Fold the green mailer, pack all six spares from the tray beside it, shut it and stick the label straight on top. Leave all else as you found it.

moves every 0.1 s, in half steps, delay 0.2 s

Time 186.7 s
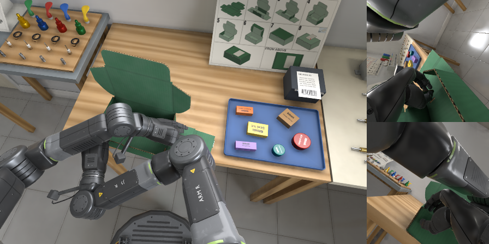C563 R428664322496563578499422563028t516525625i522568626m504568625r488569621l472571610e503633292 L486673324513591539406500533005t515460622i521439625m504441624r486445619l469408608e387642290

Rt497503499i499487495 Lt500509501r500493501l501495498
Lr501496501l502499499
Lt500502500l503501500
L502498501r501498500l502502501
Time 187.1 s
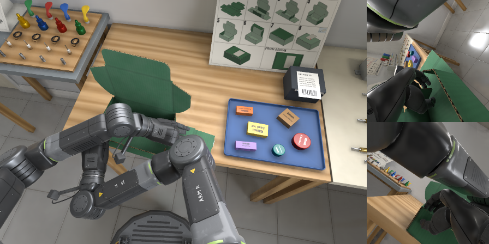C563 R428664322496563578499422563028t515525624i521568625m504568625r488569621l472571610e503633292 L486673324513591539406500533034t515477624i521427626m504428625r486430621l470401605e387643290

L504496500497500501500r501499500l501503502
L506494502492498502500l501504502
L509492501488498504500i500501500
Rt497503499i500486497 L510492499485498505500l500503501
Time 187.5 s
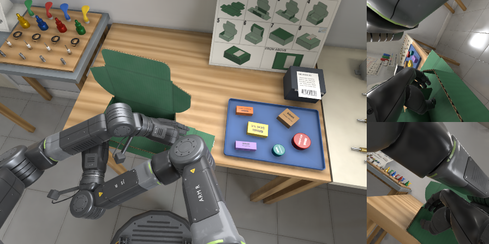C563 R428664322496563578499422563028t515525624i521568625m504568625r488569621l472571610e503633292 L486673324513592538406500533035t515478624i521427626m504428625r487427622l472404607e388642291

L513490494484498506500l500504501
L514492493482498505500l500504501
L518492490482500505500l500503501
Ri499486496 L518496490482500505500l500503501
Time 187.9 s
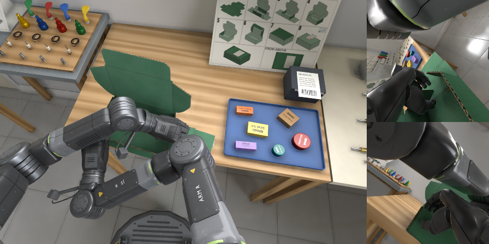C563 R428664322496563578499422563028t515525624i522568625m504568625r488569621l472571610e503633292 L488671323509595529405500532035t515478624i521428626m504428625r487427622l472409608e392640293

L523496486484500506500l500503500
L524496482482500505500l500504500
Rt498503500 L522496476482500505500
L513498473482500505500l500504500
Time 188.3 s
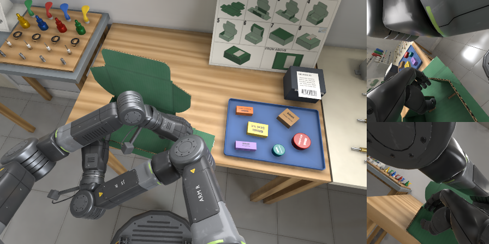C563 R428664322496563578499422563028t514525624i521568625m504568625r488569621l472571610e503633292 L492671320506598517405500532035t515478624i521428626m504428625r487427622l472414609e398639295

L502500468484500506500l500505500
L487500475486500503500l500505500
L475500494488500500500l500505500
Rt499502499 L467500514491500496500l500505500
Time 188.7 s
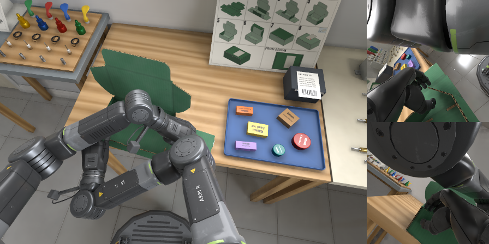C563 R428664322496563578499422563028t514526625i521568625m504568625r488569621l472571610e503633292 L493670314502600506405500532035t515478624i521428626m504428625r487427622l472419609e400639295

L460500524492500495500
L460498524493500493500
L463498521494500491500
Ri499486497 L471498515495500492500
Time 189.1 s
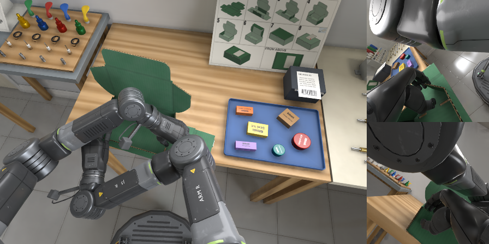C563 R428664322496563578499422563028t515525624i521568625m504568625r488569621l472571610e503633292 L487670317504600499405504532035t515478624i521428626m504428625r487427622l472425609e395640294

L478498512497500493500
L487498509
Rt499502500 Li500502499e490496501
Ri499487496 Lm501499499
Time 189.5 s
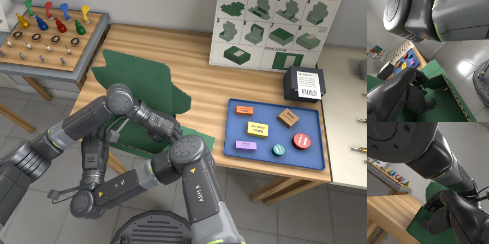C563 R428664322496563578499422563028t515526624i521568626m504568625r488569621l472571610e503633292 L481670320510599497406510531036t515478624i521427626m504428625r487427622l472425609e391640293

hold
L501500498500500500500m501499500
hold
Lt501493500i500507500m499508500r500508500l500507500
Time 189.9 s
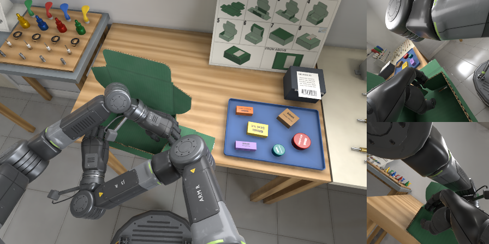C563 R428664322496563578499422563027t514526624i520568625m504568625r488569621l472571610e503633292 L481670320510599497406510531036t515478624i521428625m505427625r487427622l472425609e390640293

Ri500487496 L502498501t502481499i501510499m499508501r499509501l499511501
Lt502479498i501513498m499508502r499509500l499510500
Lt503479496i500514496m500509500r500510499l501509500
Rt500501500 Li499514494m500510498r501511498
Ri500487496 Lt501491497i499514494m501511497r501509498
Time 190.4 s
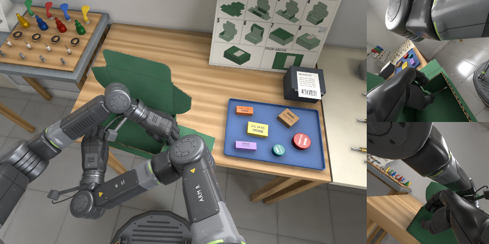C563 R428664322496563578499422563027t515526624i520568625m504568625r488569621l472571610e503633292 L481670320510599497406510531007t517460623i522439624m504435627r487437622l471436610e390640293

Lt501486495i499514494
Lt502480491m501507498
Ri500487496 Lt502474487i498513494m500509496
Lt503470483m500512494
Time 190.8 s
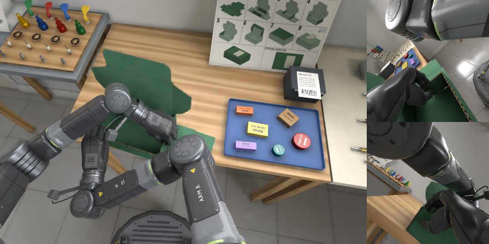C563 R428664322496563578499422563028t515525624i521568625m504568625r488569621l472571610e503633292 L481670320510599497406510531000t518456623i522443623m504444625r487446620l473440609e391640293

Ri500487497 Lt503468480m501514492r500501500
Lt503467478
hold
Lt496496498m499496502r501501499
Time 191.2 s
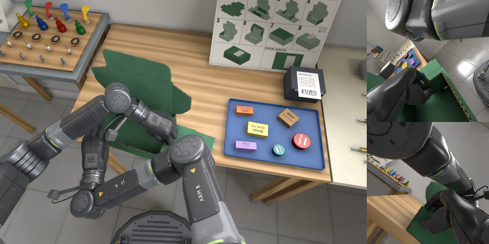C563 R428664322496563578499422563028t515525624i521568625m504568625r488569621l472571610e503633292 L481670320510599497406510531000t519451621i522440623m504450623r488447620l473440609e391640293

Lt495498499m498494503
R501502498t499495500i500492497m500506500r500505500l500506500 Lt494498499m497493503
R498492492t499488500i500499498m500511500r500511500l500511500e504514493 Lt494495498m497493503
R497482486t500480500i500507500m500515500r500513500l500515500 Lt495491497m499493503
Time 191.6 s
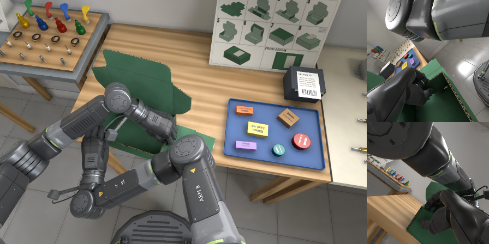C563 R428664322496563578499422563028t515525624i521568625m504569625r488569621l472571610e503633292 L481670320510599496406510531000t518454622i521441623m504448623r488448620l473440609e391640293

R498480484t500487500i500513501r500511500 Lt496487495m501496502
Rt500495500i500514501r500506500
Ri500510501 Lt505489494m503512494r499500501
Lt507490494m502514492
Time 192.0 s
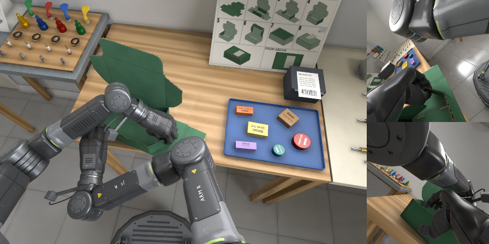C563 R428661320497564577498423564057t515508625i521577625m504584625r488584622l472587610e503634291 L481670320510599497406510531000t510454622i521446621m503441627r488448619l473440609e390640293

Ri500502500 Lm501514492
Li499508497m500514492
Li499507497
L502498501m501508496 B499500500
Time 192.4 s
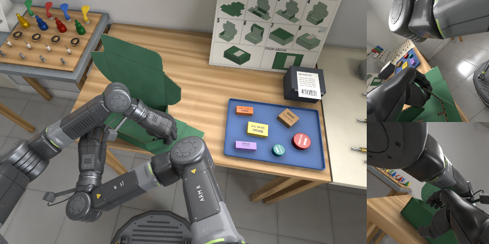C563 R428661320496564577498423564060t514509625i521584626m504585625r488585621l472587610e503634291 L481670320510599497406510531000t510456621i521448621m504446624r487448620l473440609e390640293

L501498506 B497500500
L502498511 B494500500
L502498516 B491500500
L501498520 B489500500
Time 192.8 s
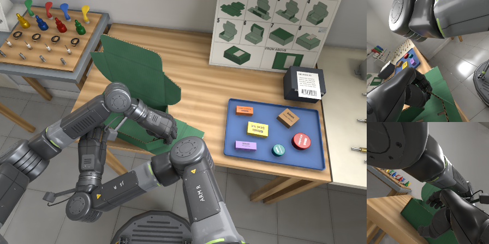C563 R428661320496564577498423564060t514509625i521584625m504585625r488585621l472587610e503634291 L481670321510599496406510531000t510456621i520448621m504448624r487448620l473440609e391640293

L501498524 B487500500
L502498527 B486500500
L502498530 B484500500
L503498533 B484500500
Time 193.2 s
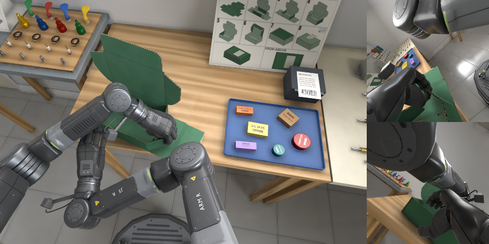C563 R427661316496564577498423564060t514509625i521584625m504585625r488585621l472587610e503634287 L481670320510599497406510531000t510456621i520448621m504448624r487448620l473440609e392638290

L503498533 B484500500
L503498533 B484500500
L504498531 B484500500
L502496527 B486500500
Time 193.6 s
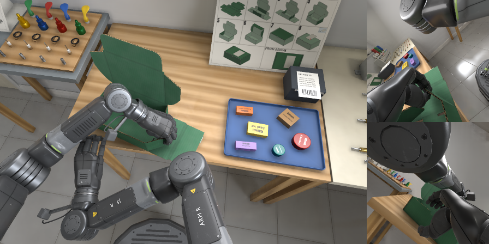C563 R427661308496564577498423564060t514509625i521584625m504585625r488585621l472587610e502634279 L481670320510599496406510531000t510456621i520448621m504448624r487448620l473440609e397636284

L501498524 B488500500
L501500520 B489500500
L501498517 B491500500
L502496511 B494500500
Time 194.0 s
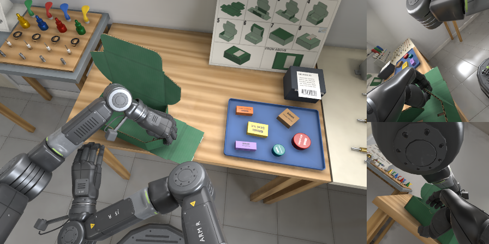C563 R427661303496564577498423564060t514509625i521584625m504585625r488585621l472587610e502634273 L481670320510599496406510531000t510456621i520448621m504448624r487448620l473440609e400633280

hold
hold
hold
hold
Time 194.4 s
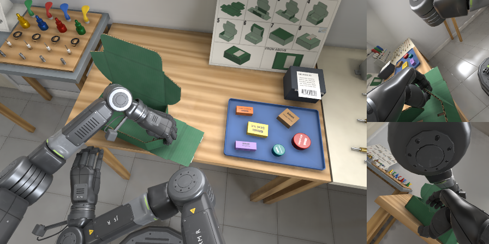C563 R427661300496564577498423564060t514509625i521584625m504585625r488585621l472587610e502634272 L481670320510599497406510531000t510456621i520448621m504448624r487448620l473440609e401633279

hold
hold
Lt503493497i500504498m501500500
Lt500499500i500501500m500501500
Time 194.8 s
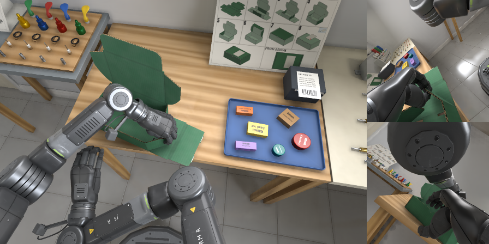C563 R427661301496564577498423564060t514509625i521584625m504585625r488585621l472587610e502634272 L481670320510599497406510531000t510456621i520448621m504448624r487448620l473440609e401633279

Lt500501500i500499500m500499500r500499500l500499500
Lt500502500i500499500r500498500l500498500
Lt500502500i500498500m500498499r500497500l500497500
Lt500503500i500498500m500497499r500497500l500497500
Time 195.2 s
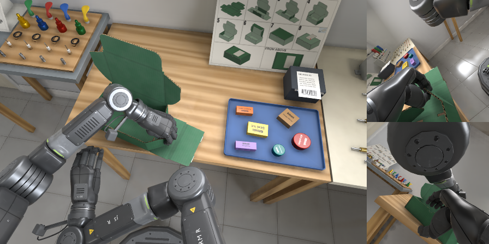C563 R427661301496564577498423564060t514509625i521584625m504585625r488585621l472587610e502634272 L481670320510599497406510531000t510457622i521447622m504446624r487447620l473440609e401633279

Lt502511501i500488502m500488500r500488501l500492500
Lt503518502i500477503m500485500r500482501l500490500
Lt504522502i499468502m501480500r500479501l500487500
Lt503522502i499467500m501477500l500485500
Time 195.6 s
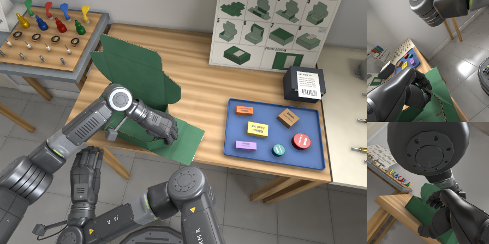C563 R427661301496564577498423564060t514509625i521584625m504585625r488585621l472587610e502634272 L481670320510599497406510531012t511465622i521438623m504438624r487438621l473433610e401633279

Lt502521501i500480500m500478501r500483500l501484499
Lt501519500i501488500m500482501r500483500l500484498
Lt501518500i501494501m499485501r500483499l500486496
Lt500517498m500486500r500482500l500487495
